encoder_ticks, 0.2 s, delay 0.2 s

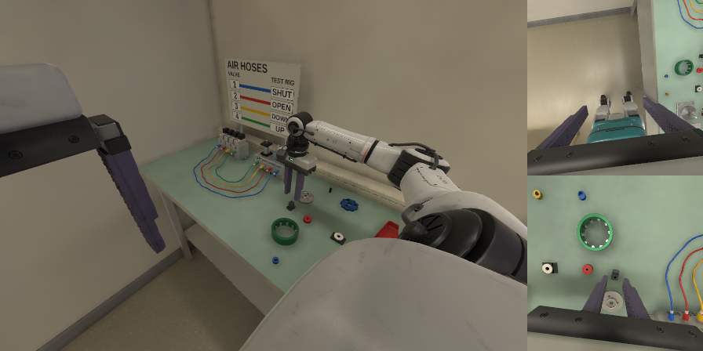R joints 24 75 -18 86 -104 96 -82, 401 -555 76, -1 0 -100, 99 -14 -1, 36. L joints 124 9 -80 95 -54 100 -87, 304 -25 364, 0 0 -100, 0 -100 0, 128. Torso joints 404. Base. Head -50 35. Camera 127 -67 540, 53 -63 -57, -77 -64 0
2327,2900,1845,3023,864,3146,1121,36,3463,2148,1142,3132,1432,3190,1060,128,404,0,0,2048,1480,2447

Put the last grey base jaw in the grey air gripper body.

2306,2893,1837,3016,857,3115,1120,36,3463,2148,1142,3132,1432,3190,1060,128,404,0,0,2048,1480,2447
